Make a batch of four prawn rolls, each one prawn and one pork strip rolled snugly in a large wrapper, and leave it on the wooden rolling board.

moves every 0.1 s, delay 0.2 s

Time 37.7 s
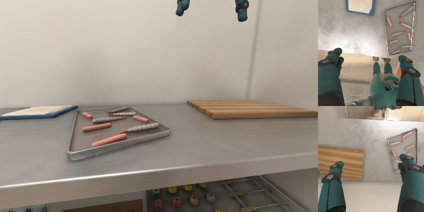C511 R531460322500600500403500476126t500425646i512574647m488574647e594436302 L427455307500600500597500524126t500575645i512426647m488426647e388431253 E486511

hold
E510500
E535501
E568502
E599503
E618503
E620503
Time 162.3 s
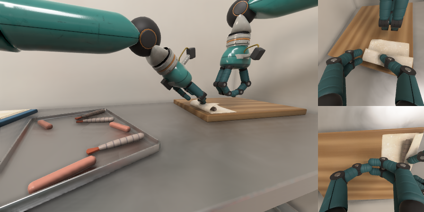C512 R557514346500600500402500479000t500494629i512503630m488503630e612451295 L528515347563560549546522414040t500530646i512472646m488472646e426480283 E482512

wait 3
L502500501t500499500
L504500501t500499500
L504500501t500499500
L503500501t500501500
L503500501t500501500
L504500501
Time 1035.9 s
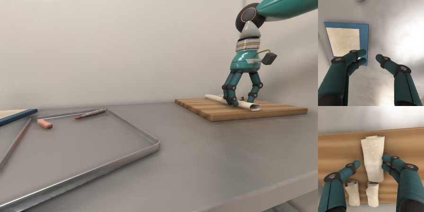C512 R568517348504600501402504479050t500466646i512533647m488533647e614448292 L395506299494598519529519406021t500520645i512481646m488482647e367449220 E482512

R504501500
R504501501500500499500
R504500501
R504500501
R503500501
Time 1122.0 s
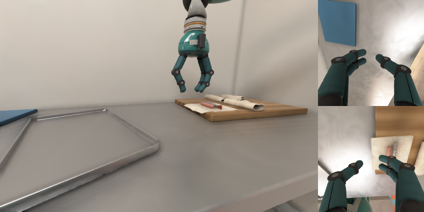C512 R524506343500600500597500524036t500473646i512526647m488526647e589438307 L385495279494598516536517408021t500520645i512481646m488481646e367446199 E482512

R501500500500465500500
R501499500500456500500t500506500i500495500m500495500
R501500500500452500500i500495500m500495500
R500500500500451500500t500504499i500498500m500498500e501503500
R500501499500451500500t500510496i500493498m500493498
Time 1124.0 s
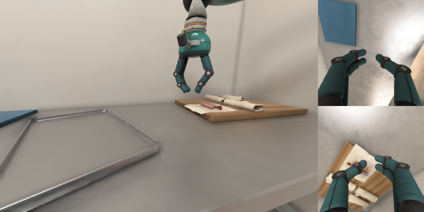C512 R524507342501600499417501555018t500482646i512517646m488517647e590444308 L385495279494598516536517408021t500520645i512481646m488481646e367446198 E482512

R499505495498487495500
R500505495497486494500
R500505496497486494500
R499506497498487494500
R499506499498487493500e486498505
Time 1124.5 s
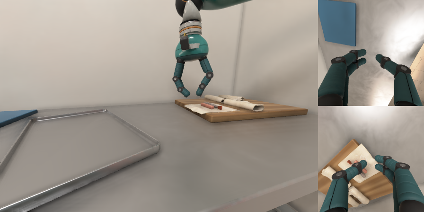C512 R525510340510599496407511536018t500482646i512517646m488517647e587445310 L385495279494598516536517408021t500520645i512481646m488481646e367446198 E482512

R499506500498486492500
R498505501499486492500
R497506502499487492500
R497505502500487491500
R498506503500486490500
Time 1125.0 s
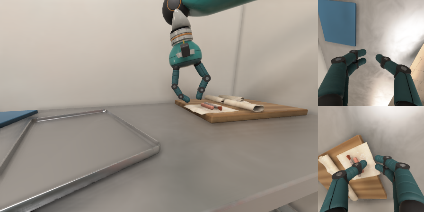C512 R524513340526596497404526508018t500482646i512517646m488517647e577445314 L385495279494598516536517408021t500520645i512481646m488481646e367446198 E482512

R498506502501486489500
R498507501501487489500
R498508501502489490500
R500508501502491490500
R499507501501493492500
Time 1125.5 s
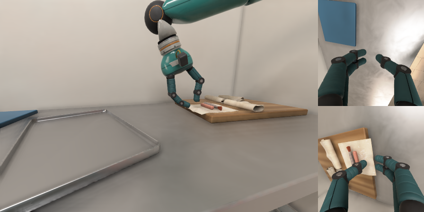C512 R523516341543590506411543486018t500482646i512517646m488517647e569446316 L385495279494598516536517408021t500520645i512481646m488481646e367446198 E482512

R499505501501496495500
R500503500501498497500
hold
hold
hold
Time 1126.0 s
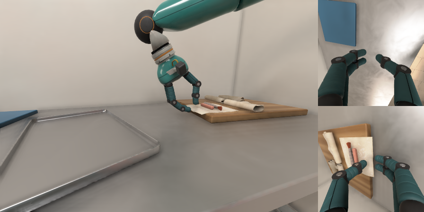C512 R523519341552585513418553480018t500482646i512517646m488517647e563448318 L385495279494598516536517408021t500520645i512481646m488481646e367446198 E482512

hold
R499501501e499497499
hold
R500502501
R501502501
R501504501
R501504501
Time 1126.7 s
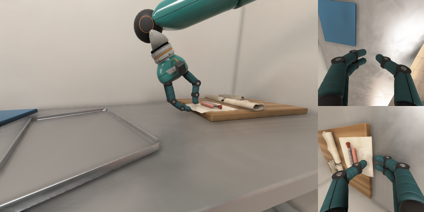C512 R523519342552585513418553480018t500482646i512517646m488517647e562447318 L385494279494598516536517408021t500520645i512481646m488481646e367446199 E482512

R502504500
R503503500
R503502501
R503502501
R503502500
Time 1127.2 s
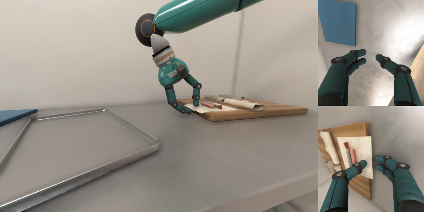C512 R524521342552585513418553480018t500482646i512517646m488517647e563448318 L385495279494598516536517408021t500520645i512481646m488481646e367446198 E482512

R504501500
hold
R503501500
hold
hold
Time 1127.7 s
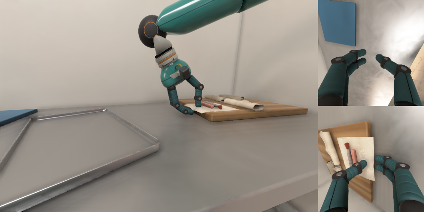C512 R526521342552585513418553480018t500482646i512517646m488517647e565448318 L385495279494598516536517408021t500520645i512481646m488481646e367446199 E482512

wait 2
R500502501
hold
R502502501
R503502501
R504502501
R504502501
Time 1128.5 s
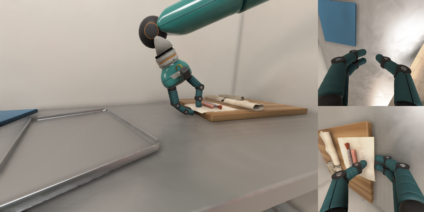C512 R526522342552585513418553480018t500482645i512517646m488517647e565448318 L385495279494598516536517408021t500520645i512481646m488481646e367446199 E482512

R504502501
R504501501
R503500501t500498501
R503499501t500497501
R502498501500500501500
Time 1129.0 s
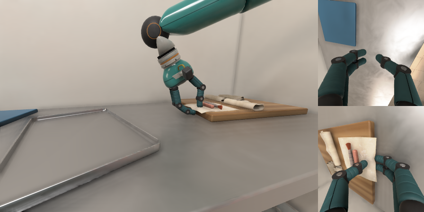C512 R528521343552585513418553480017t500483645i512517646m488517647e566448318 L385495279494598516536517408021t500520645i512481646m488481646e367446199 E482512

R500497501500500502500
R499496500500500502500t500501500
R499497499499500502500t500501500
R499499499499500502500
R500500500
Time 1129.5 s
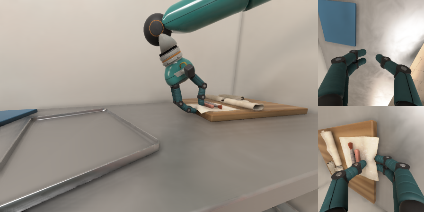C512 R528520343550586512417551479019t500481646i512517647m488517647e568447317 L385495279494598516536517408021t500520645i512481646m488481646e367446199 E482512

hold
hold
R500499500
R499498500
R499497500
R500496500
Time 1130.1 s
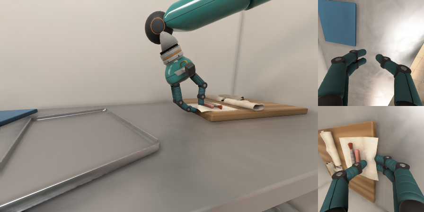C512 R528520343549587512416550479018t500482646i512517647m488517647e568447317 L385495279494598516536517408021t500520645i512481646m488481646e367446199 E482512

R501497500
R501497500
R501497500
R501497500
hold
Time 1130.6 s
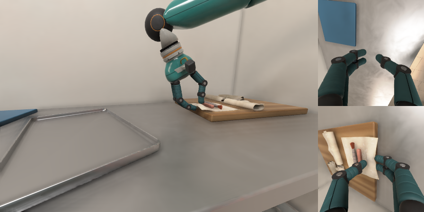C512 R528518343548587512416550479018t500482646i512517647m488517647e569446317 L385495279494598516536517408021t500520645i512481646m488481646e367446199 E482512

R500499500
hold
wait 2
R500500500501500499500t500505500i500495500m500495500
R499500500501500498500
R498500500500500498500t500505500i500495500m500495500
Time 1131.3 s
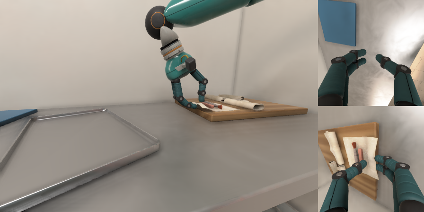C512 R528517343548587512416550479018t500482646i512517647m488517647e569446317 L385495279494598516536517408021t500520645i512481646m488481646e367446199 E482512

R498501500500500498500t500503499i500498499m500498499
Rt500506498i500496499m500496499
Rt500506498i500496499m500496499
hold
hold
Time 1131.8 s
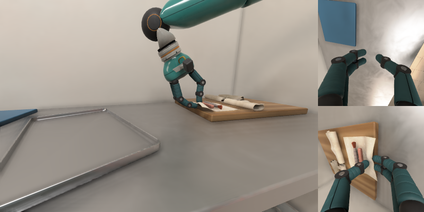C512 R528517343551585513418553479006t500488645i512512646m488511646e567446317 L385495279494598516536517408021t500520645i512481646m488481646e367446199 E482512

hold
Rt500500501
R500500500500500501500t500499501i500500501m500501501
R501500500499500504500
R502501500498500507500
R502501500498500508500
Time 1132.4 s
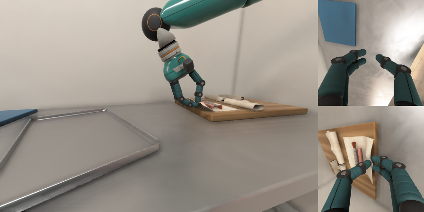C512 R528517343550586512417552479000t500491645i512509646m488509646e568446317 L385495279494598516536517408021t500520645i512481647m488481646e367446199 E482512

R501501500499500507500m500499500
R501501501499500507500
R501501501498500506500
Re505497498
hold
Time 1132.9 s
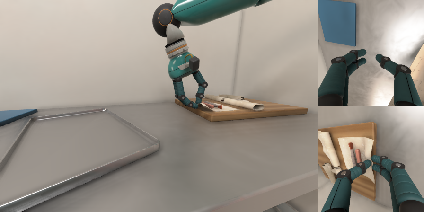C512 R528518343538592510411539478001t500491645i512509647m488509646e576447315 L385495279494598516536517408021t500520645i512481646m488481646e367446198 E482512

hold
hold
hold
hold
Rt500501500i500499500m500499500
Rt500504499i500496499m500497499
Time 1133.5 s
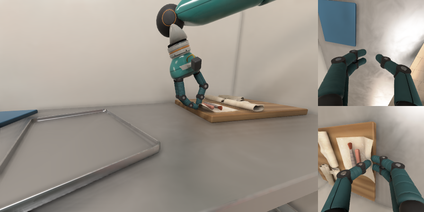C512 R528519343536593509410538478000t500491645i512509647m488509646e576446315 L385495279494598516536517408021t500520645i512481646m488481646e367446198 E482512

hold
Rt500504499m500497499
Rt500503499i500497499m500497499
hold
Rt500503499
hold
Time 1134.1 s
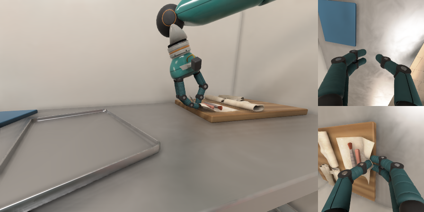C512 R528519343537593509410538478000t500494645i512507646m488506646e576446315 L385495279494598516536517408021t500520645i512481647m488481646e367446198 E482512

hold
R501499500i500497499m500497499
R502498500500500501500
R502497500
R502496501500500502500
R503495501499500502500
R503495500499500503500
R503496500499500504500
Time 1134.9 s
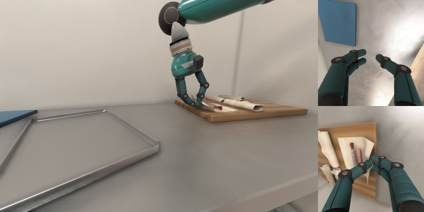C512 R529517343535593509409536478000t500494645i512507646m488506646e578446314 L385495279494598516536517408021t500520645i512481646m488481646e367446198 E482512

R504496500499500504500
R504497500499500505500
R504496501499500506500
R504497501498500506500
R505497501498500506500
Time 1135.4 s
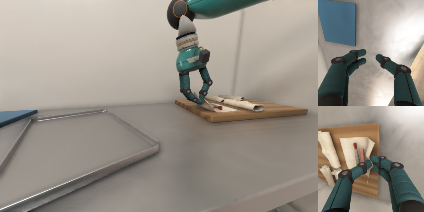C512 R531515343527596507407527477000t500494645i512506646m488506646e585445312 L385495279494598516536517408021t500520645i512481647m488481646e367446198 E482512

R505498501498500506500
R505499501498500507500
R506499502499500507500
R506498502499500507500
R504498501498500506500
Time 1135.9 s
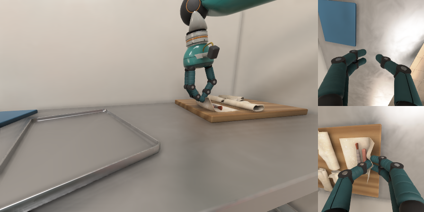C512 R533514344514599504404515476000t500494645i512506646m488506646e592446308 L385495279494598516536517408021t500520645i512481646m488481646e367446198 E482512

R503499501499500504500
hold
hold
hold
R501500500499500502500
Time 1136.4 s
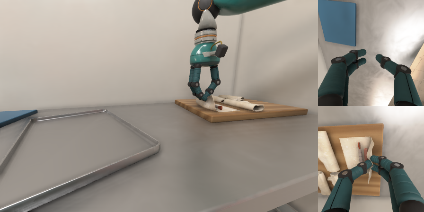C512 R535513344507600502403507476000t500494645i512506646m488506646e596447307 L385495279494598516536517408021t500520645i512481647m488481646e367446198 E482512

R502500500499500503500
R504500501499501504500
R505500501499501505500
R505501501499500506500
R505501501498500507500
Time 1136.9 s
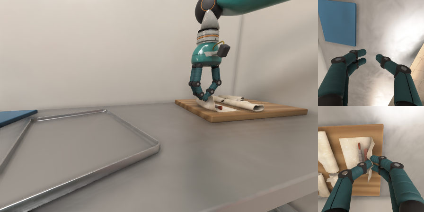C512 R536513344502600501403502477000t500494645i512506646m488506646e599447305 L385495279494598516536517408021t500520645i512481646m488481646e367446198 E482512

R506501502498500506500
R506501502499500506500
R506501501498500506500
R506501500498500507500
R506501501499500507500
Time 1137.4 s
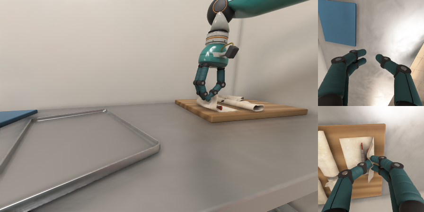C512 R539514345491600498403491477000t500494645i512506646m488506646e604449302 L385495279494598516536517408021t500520645i512481646m488481646e367446198 E482512

R505501501499500507500
R504501501498500506500
R504502501498500505500
R505502501499500504500
R506501501499500504500
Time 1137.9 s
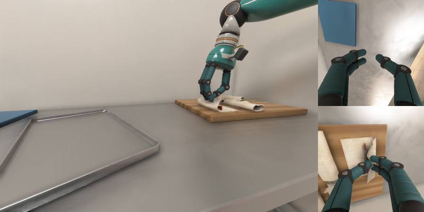C512 R541514345479598495405478477000t500494645i512506646m488506646e609450298 L385495279494598516536517408021t500520645i512481646m488481646e367446198 E482512

R505501501499500504500
R505502501499500503500
R504501501499500502500
R502501501500500502500
R501501500
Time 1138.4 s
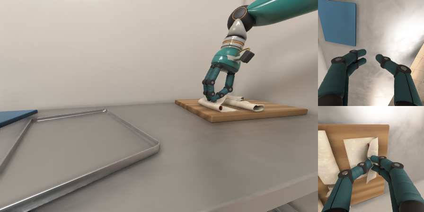C512 R544515346471595493407470478000t500494645i512506646m488506646e612451296 L385495279494598516536517408021t500520645i512481647m488481646e367446198 E482512

hold
hold
hold
hold
hold
hold
